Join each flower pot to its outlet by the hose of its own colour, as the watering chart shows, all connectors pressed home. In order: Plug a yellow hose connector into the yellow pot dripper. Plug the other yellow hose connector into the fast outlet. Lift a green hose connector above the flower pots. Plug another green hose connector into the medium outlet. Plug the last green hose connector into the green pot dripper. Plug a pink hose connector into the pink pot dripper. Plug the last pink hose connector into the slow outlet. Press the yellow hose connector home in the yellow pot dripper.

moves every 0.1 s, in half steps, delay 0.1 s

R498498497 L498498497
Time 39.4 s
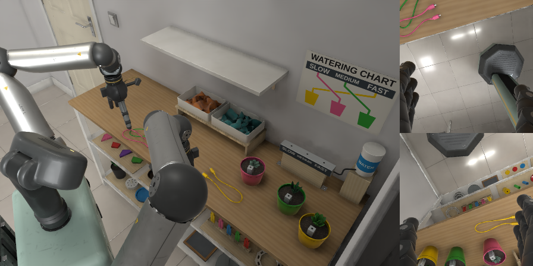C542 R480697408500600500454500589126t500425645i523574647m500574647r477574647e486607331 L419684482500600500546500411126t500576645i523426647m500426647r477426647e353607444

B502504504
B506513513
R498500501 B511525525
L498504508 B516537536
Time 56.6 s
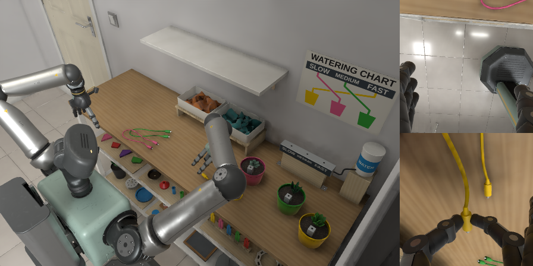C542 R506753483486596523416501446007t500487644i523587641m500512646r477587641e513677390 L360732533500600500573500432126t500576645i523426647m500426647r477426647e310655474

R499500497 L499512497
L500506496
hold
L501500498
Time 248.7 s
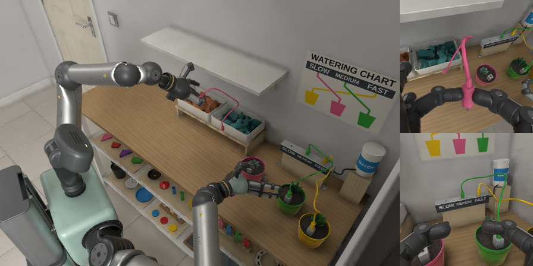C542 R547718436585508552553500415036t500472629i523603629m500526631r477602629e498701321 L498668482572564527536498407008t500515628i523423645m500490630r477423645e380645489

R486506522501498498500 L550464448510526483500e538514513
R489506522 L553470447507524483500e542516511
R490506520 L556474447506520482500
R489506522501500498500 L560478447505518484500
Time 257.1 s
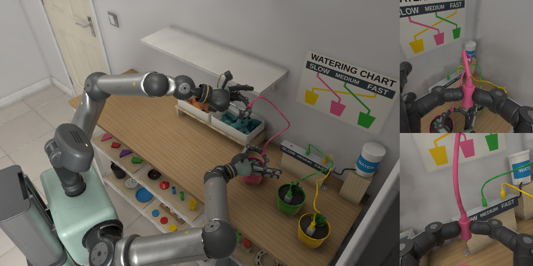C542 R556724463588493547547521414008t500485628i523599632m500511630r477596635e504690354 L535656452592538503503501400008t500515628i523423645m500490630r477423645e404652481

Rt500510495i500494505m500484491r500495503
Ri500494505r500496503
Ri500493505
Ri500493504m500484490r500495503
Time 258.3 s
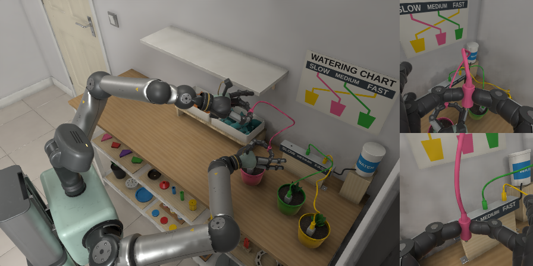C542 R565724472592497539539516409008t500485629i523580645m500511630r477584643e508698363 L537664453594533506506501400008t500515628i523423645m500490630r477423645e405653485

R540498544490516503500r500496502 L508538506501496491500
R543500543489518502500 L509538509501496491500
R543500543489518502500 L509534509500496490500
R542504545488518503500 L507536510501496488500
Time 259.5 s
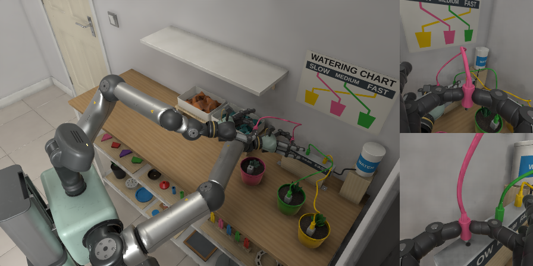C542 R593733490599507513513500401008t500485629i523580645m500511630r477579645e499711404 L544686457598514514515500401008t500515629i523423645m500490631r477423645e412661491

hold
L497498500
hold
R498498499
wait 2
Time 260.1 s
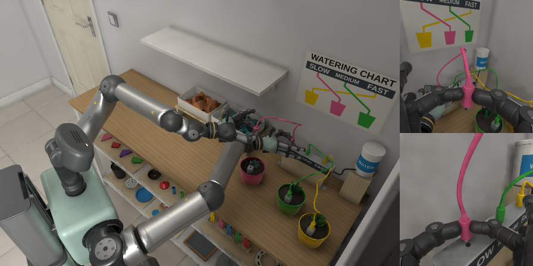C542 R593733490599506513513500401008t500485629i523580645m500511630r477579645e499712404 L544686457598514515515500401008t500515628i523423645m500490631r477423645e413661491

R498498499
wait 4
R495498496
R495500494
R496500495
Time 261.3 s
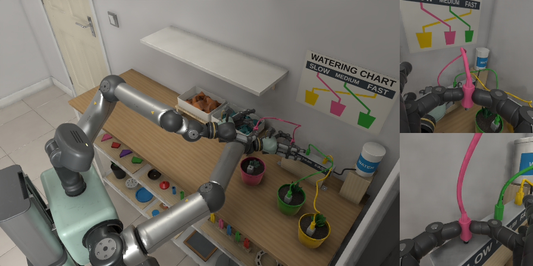C542 R593735490599506513513500401008t500485629i523580645m500511630r477579645e500712403 L544686457598514515515500401008t500515628i523423645m500490631r477423645e413661491

R497506498
hold
hold
Ri500500499m500483489r500499500
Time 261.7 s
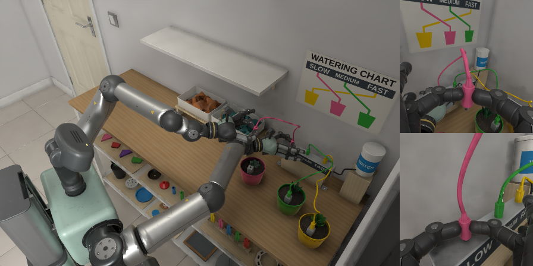C542 R593735490599506513513500401008t500485629i523580645m500510630r477579645e500712403 L544686458598514515515500401008t500515628i523423645m500490630r477423645e413661491

hold
hold
R498502499i500499501r500499500
R498506499
R498508499
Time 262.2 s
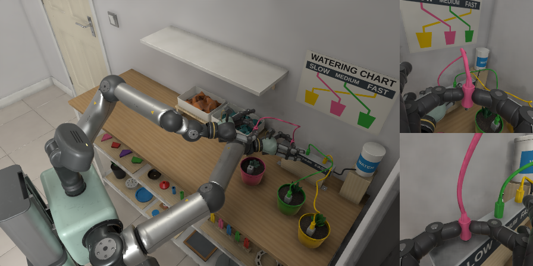C542 R593736490599506513513500401008t500485629i523579644m500510630r477578645e500713404 L544686457598514515515500401008t500515628i523423645m500490630r477423645e413661491

R500510497
R500512497
R498516499
R498518499
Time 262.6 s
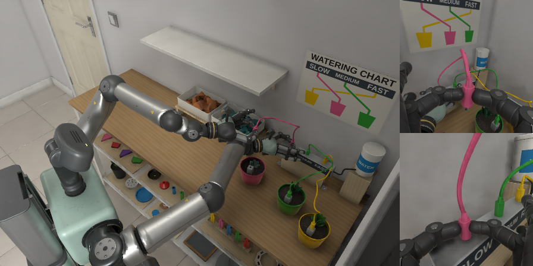C542 R593736490599506513513501401008t500485629i523578645m500510630r477577645e500713404 L543686457598514515515500401008t500515628i523423645m500490630r477423645e413661491

R501516498
R501516498
R501518498
hold
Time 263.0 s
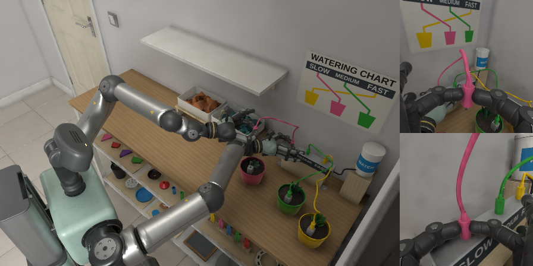C542 R593737490599506513513501401008t500485629i523578646m500510630r477577645e500714404 L543686457598513515515500401008t500515628i523423645m500490630r477423645e413661491

R500518500
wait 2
R501514498
R501508498
R501504498
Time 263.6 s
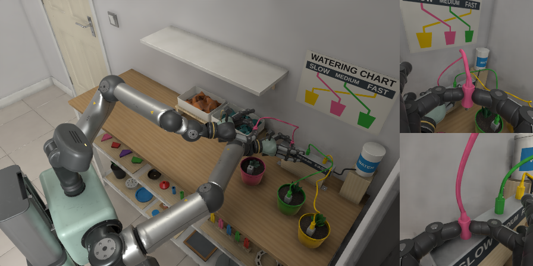C542 R593737490599506513513501401008t500485629i523578646m500510630r477577645e500714404 L543686457598514515515500401008t500515628i523423645m500490630r477423645e413661491

R501498498
R501494498
R500492497
R498490499
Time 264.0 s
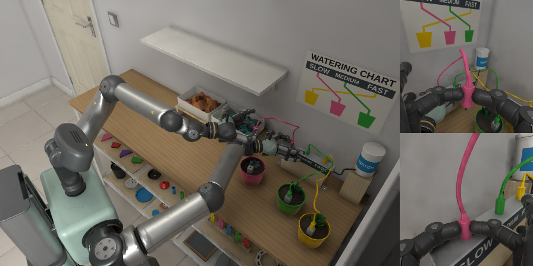C542 R593737490599507513513500401008t500485629i523578646m500510630r477577645e500713404 L544686458598514515515500401008t500515628i523423645m500490630r477423645e413661491

hold
R498490499
hold
hold
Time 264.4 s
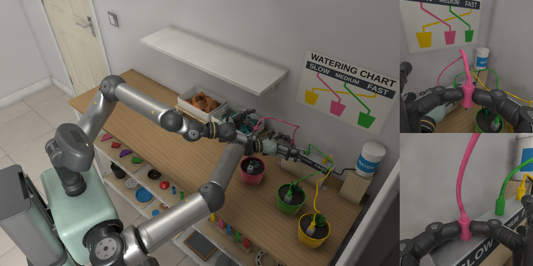C542 R593737490599507513513500401008t500485629i523578646m500510630r477577645e500713404 L544686457598514515515500401008t500515628i523423645m500490630r477423645e413661491

hold
R497496498
R497502498
R497506498
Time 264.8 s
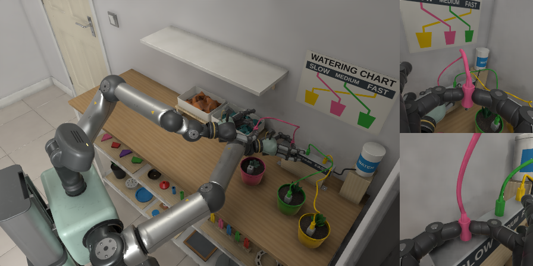C542 R593737490599506513513500401007t500485629i523578646m500510630r477577645e500713404 L544686457598514515515500401008t500515628i523423645m500490630r477423645e413661491

R498512499
R498516499
R498518499
R498518499
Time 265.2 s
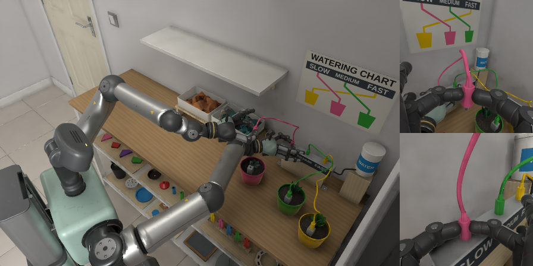C542 R593737490599506513513501401007t500485629i523578646m500510630r477577645e500713404 L543686457598513515515500401008t500515628i523423645m500490630r477423645e413661491

R500520500
R500520500
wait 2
R500516500
R501512498
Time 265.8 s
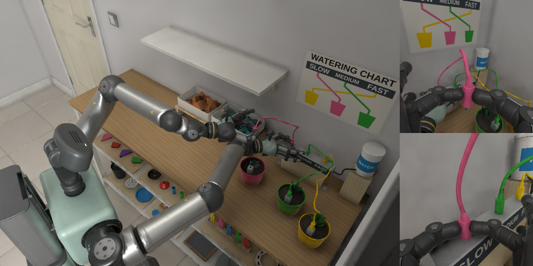C542 R593737490599506513513501401008t500485629i523578646m500510630r477577645e500714404 L543686457598513515515500401008t500515628i523423645m500490630r477423645e413661491

R501506498
R500502500
R500500500
R500498500
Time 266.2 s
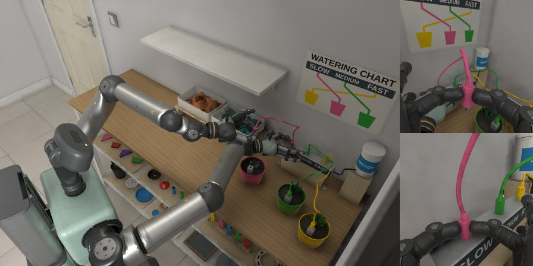C542 R593737490599506513513500401008t500485629i523578646m500510630r477577645e500713404 L544686458598514515515500401008t500515628i523423645m500490630r477423645e413661491

R500498497
R500498497
hold
hold
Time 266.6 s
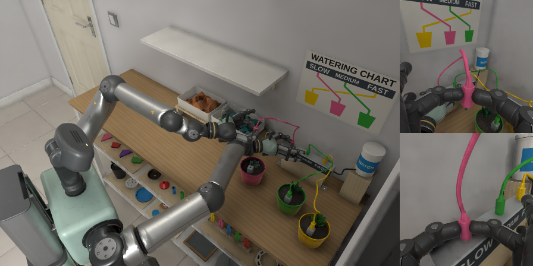C542 R593737490599506513513500401007t500485629i523578646m500510630r477577645e500713404 L544686458598514515515500401008t500515628i523423645m500490630r477423645e413661491

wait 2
R498500499
Rt500507497i500501499m500487492
Rt500502499i500500499m500495498
Rt500499500i500500501m500500501
Ri500500501m500501500
Rt500499500
Rt500499500i500499500m500501500
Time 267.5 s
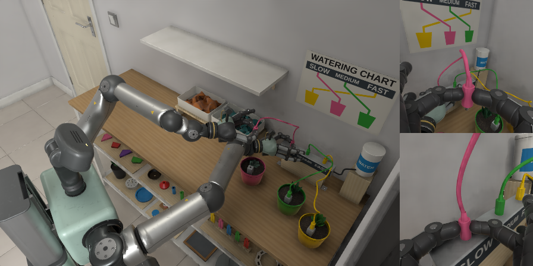C542 R593737490599506513513500401010t500484629i523579646m500512631r477577645e500713404 L544686457598514515515500401008t500515628i523423645m500490630r477423645e413661491

Rt500497500i500501499m500503500r500502499
Rt500492500i500507496m500509500r500510495
Rt500488501i500515491m500514499r500514492
Rt500488501i500515491m500512500r500518490
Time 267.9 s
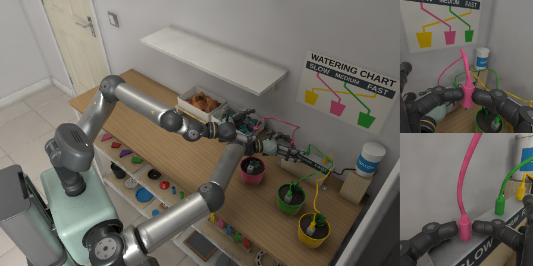C542 R593737490599506513513500401023t500478629i523584643m500519630r477584641e500713404 L544686457598514515515500401008t500515628i523423645m500490630r477423645e413661491

Rt500494500i500512492m500507500r500515490
Rt500499500i500509493r500511492
Ri500507494r500506495
Ri500507494r500502498
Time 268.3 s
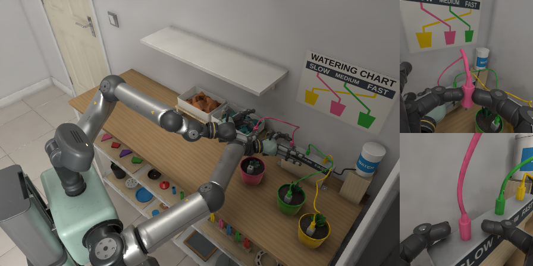C542 R593737490599506513513500401035t500473629i523597634m500525630r477598634e500713404 L544686457598514515515500401008t500515628i523423645m500490630r477423645e413661491

Rr500504496
Ri500503497r500503497
hold
Ri500501499
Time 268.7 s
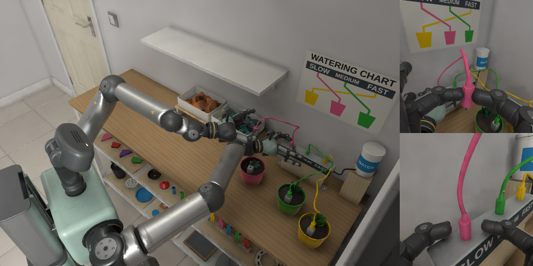C542 R593737490599506513513500401035t500473629i523602630m500525630r477601630e500713404 L544686457598514515515500401008t500515628i523423645m500490630r477423645e413661491

hold
R496498499
R487496498
R472490497
R456484496
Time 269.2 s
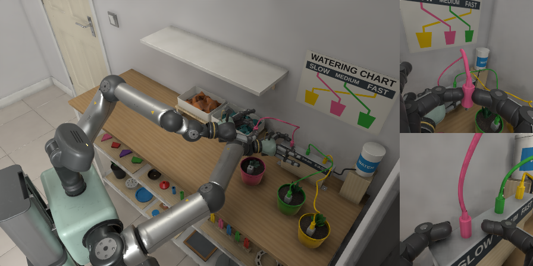C542 R591737490599507513513500401035t500473629i523603629m500525630r477602629e500713403 L544686458598514515515500401008t500515628i523423645m500490630r477423645e413661491

R441480489e512498477
R429476476500492500500
R427474462501486498500
R429474451501482498500
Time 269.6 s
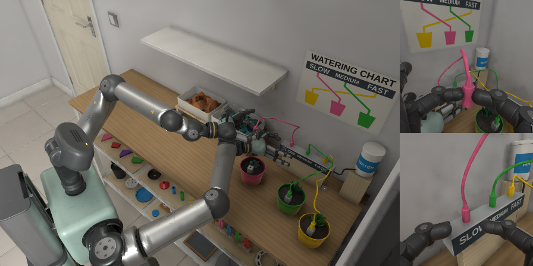C542 R576732485598506519519500402035t500473629i523602629m500525630r477602629e505710392 L544686458598514515515500401008t500515628i523423645m500490630r477423645e413661491

R430476450498480499500
R437480444498482499500e521498416
R440482439500484500500
R447486434499488502500
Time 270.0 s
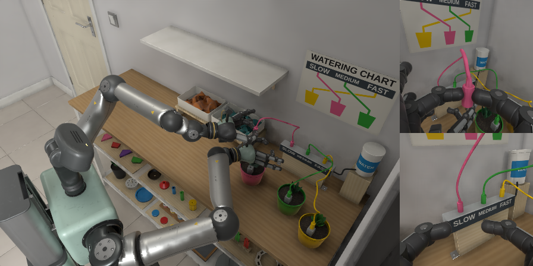C542 R562728474594505533533500405035t500473629i523602629m500525630r477602629e510710372 L544686457598514515515500401008t500515628i523423645m500490630r477423645e413661491

R451486428499490502500
R456488424499492502500
R460488419500492503500
R465486418500492503500
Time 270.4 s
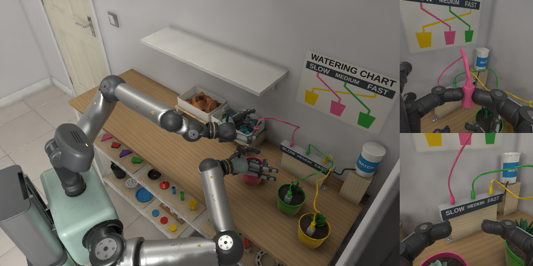C542 R553726458592507539540500408035t500473629i523602629m500525630r477602629e511714356 L544686457598514515515500401008t500515628i523423645m500490630r477423645e413661491

R468484418498492503500
R473480418498492503500
R480476419496494505500
R488474417495498506500
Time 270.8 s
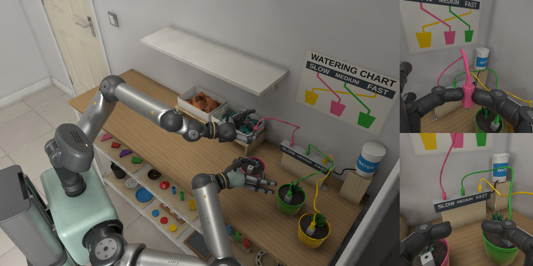C542 R547722440589510545545500411035t500473629i523602629m500525630r477602629e507714336 L544686457598514515515500401008t500515628i523423645m500490630r477423645e413661491

R494474419495500506500
R504470419497500508500
R513468418497500508500
R519468420496500505500
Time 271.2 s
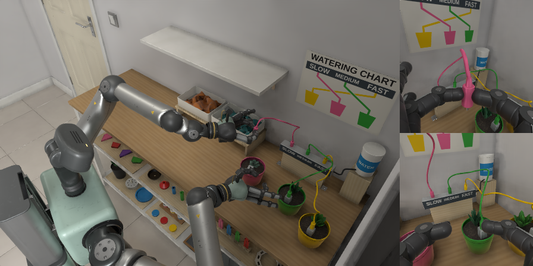C542 R548716422588516545545500411035t500473629i523602629m500525630r477602629e499714317 L544686457598514515515500401008t500515628i523423645m500490630r477423645e413661491

R522466422496500505500
R526466427496500505500
R530466431496500505500
R530468438499500504500
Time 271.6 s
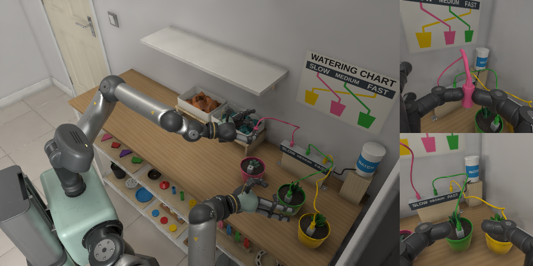C542 R554709405588520544545500411035t500473629i523603629m500525630r477602629e489717303 L544686457598514515515500401008t500515628i523423645m500490630r477423645e413661491

R528472448499500504500
R520478465
R512486479499500502500
R504492491
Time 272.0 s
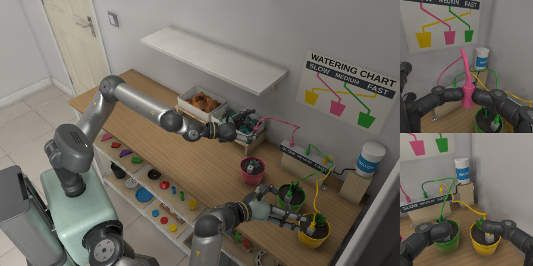C542 R559705397587522544545500411035t500473629i523603629m500525630r477602629e484718298 L544686457598514515515500401008t500515628i523423645m500490630r477423645e413661491

hold
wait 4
R496498502
R495498504
hold
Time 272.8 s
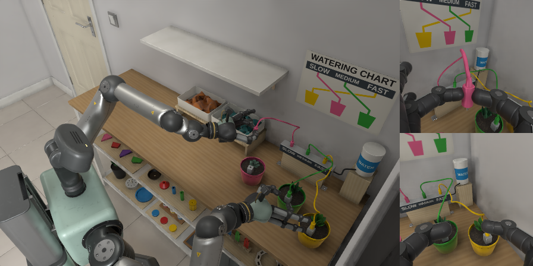C542 R560705397587523544545500411035t500473629i523603629m500525630r477602629e484718298 L544686457598514515515500401008t500515628i523423645m500490630r477423645e413661491

hold
hold
L496508505
L499520509501500498500
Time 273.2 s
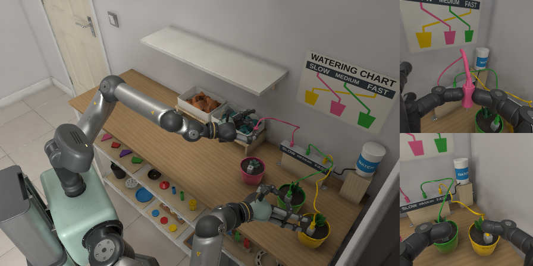C542 R559705397587523544545500411035t500473629i523603629m500525630r477602629e484718298 L544687458598514515515500401008t500515628i523423645m500490630r477423645e413661491

L501534518501498496500
L504548522500496493500
L502560524501496491500
L501566523503496492500e523524506
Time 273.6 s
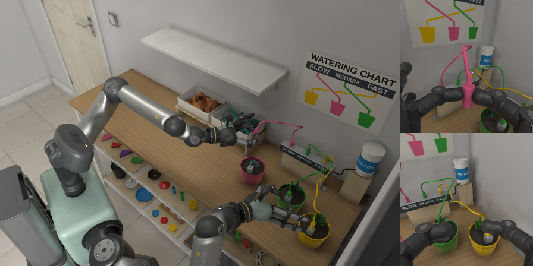C542 R560705397587523544545500411035t500473629i523603629m500525630r477602629e484718298 L545697462598509517517500401008t500515628i523423645m500490630r477423645e416665494

L501566523501496491500
L499568519501496491500
L499572519501494491500
L498572516501494491500
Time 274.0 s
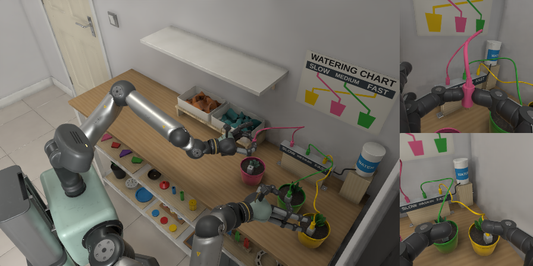C542 R559705397587523544545500411035t500473629i523603629m500525630r477602629e484718298 L546712466598503521521500402008t500515628i523423645m500490630r477423645e421671495

L501572513501496491500
L500572510502496494500
L500572507
L499570504
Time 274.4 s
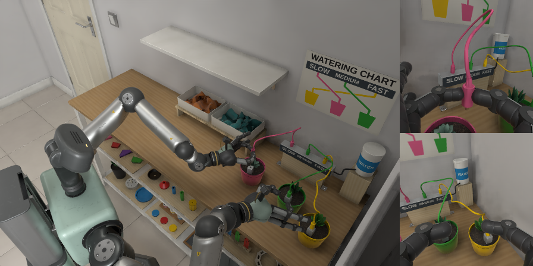C542 R560705397587523544545500411035t500473629i523603629m500525630r477602629e484718298 L546728469597499523523500403008t500515628i523423645m500490630r477423645e428679495

L498562503
L496554505
L498536503
L499522502
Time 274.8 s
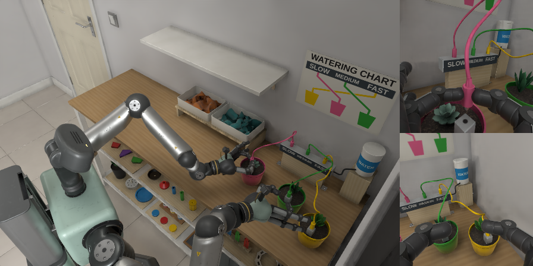C542 R560705397587523544545500411035t500473629i523603629m500525630r477602629e484718298 L547740469597499523523500403008t500515628i523423645m500490630r477423645e432684493

L497508500
hold
L497498500
hold
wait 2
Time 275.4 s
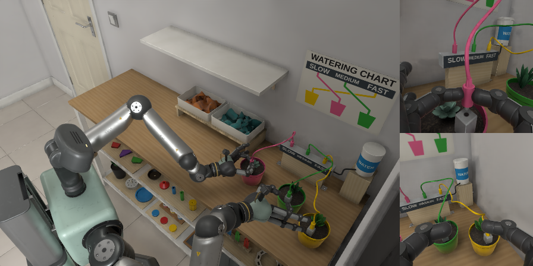C542 R560705397587523544545500411035t500473629i523603629m500525630r477602629e484718298 L547742469597499524524500403008t500515628i523423645m500490630r477423645e433685492

L496500499
L493500500
L494502501
L497504500
L497506500
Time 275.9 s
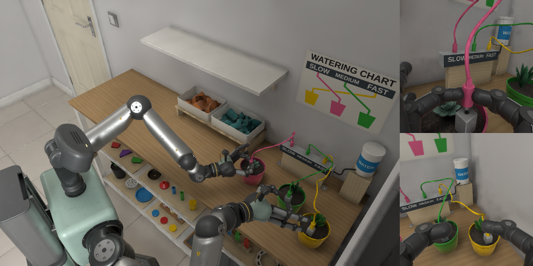C542 R559705397587523544545500411035t500473629i523603629m500525630r477602629e484718298 L546743469597499524524500403008t500515628i523423645m500490630r477423645e433685492

L497506500
L497508500
L497506500
L497504500
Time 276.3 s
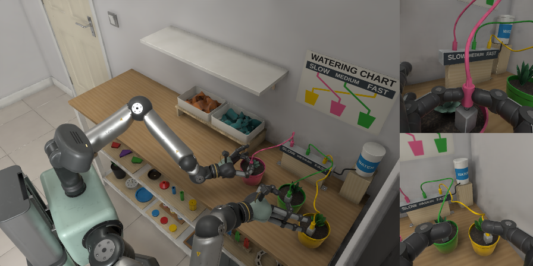C542 R559705397587523544545500411035t500473629i523603629m500525630r477602629e484718298 L546744469597499524524500403008t500515628i523423645m500490630r477423645e433686492

hold
hold
L497504500
L496506499
L496510499
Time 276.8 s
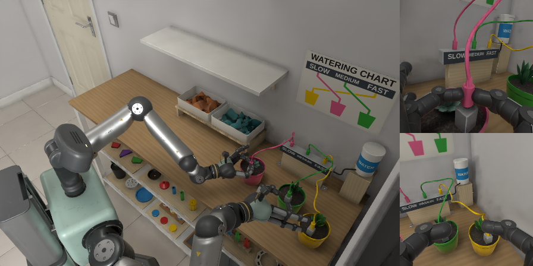C542 R559705397587523544545500411035t500473629i523603629m500525630r477602629e484718298 L546745469597499524524500403008t500515628i523423645m500490630r477423645e434686492

L497512500
L497512500
L497512500
L497512500
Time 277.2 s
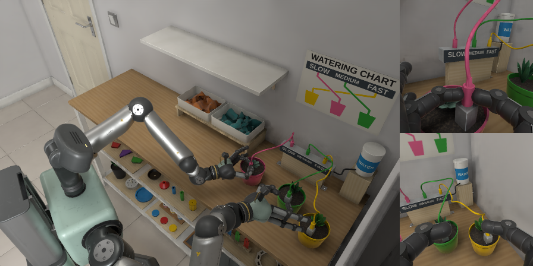C542 R559705397587523544545500411035t500473629i523603629m500525630r477602629e484718298 L546746469597498524524500403007t500515628i523423645m500490630r477423645e434687492

L497512500
L497514500500500500500
L496514502
hold
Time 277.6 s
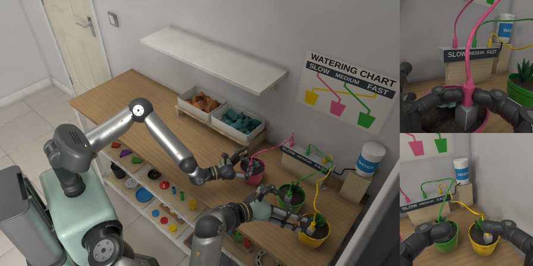C542 R559705397587522544545500411035t500473629i523603629m500525630r477602629e484718298 L546746469597497524524500403007t500515628i523423645m500490630r477423645e434687491

R499498502
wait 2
L497510500
L497508500
L497504500
L497500500
L497496500
